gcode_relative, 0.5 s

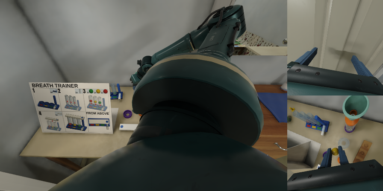R 327 -524 170, 39 -9 -92, -53 -84 -14, 22. L 318 466 610, 96 27 -7, 27 -96 0, 110. Base. Head -65 46. Camera 64 -72 634, 30 -63 -72, -90 -43 0

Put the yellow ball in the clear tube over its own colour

T1 G91 G1 X110.0 Y1.9 Z16.0 A-3.7 B-4.0 C6.0 S0.3
